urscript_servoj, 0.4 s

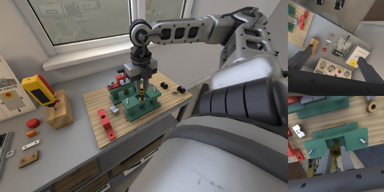R joints 133 75 -126 128 -79 89 64, 328 -304 142, 0 -1 -100, -26 -97 1, 23. L joints 159 9 -142 50 -22 116 -156, 405 161 505, 0 0 -100, 0 100 0, 110. Torso joints 388. Base. Head -48 44. Camera 96 -61 425, 49 -53 -69, -74 -67 0
servoj([2.3203, 1.3167, -2.2020, 2.2294, -1.3762, 1.5524, 1.1142]) # right
rq_move(201) # right
servoj([2.7687, 0.1588, -2.4765, 0.8755, -0.3878, 2.0229, -2.7188]) # left
rq_move(0) # left
set_torso([0.388])
set_base([0.000, 0.000, 0.0000])
set_head([-0.8330, 0.7629])

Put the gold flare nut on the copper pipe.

servoj([2.3139, 1.3223, -2.2051, 2.2322, -1.3853, 1.5473, 1.1108]) # right
rq_move(255) # right
set_base([0.000, 0.000, -0.0001])
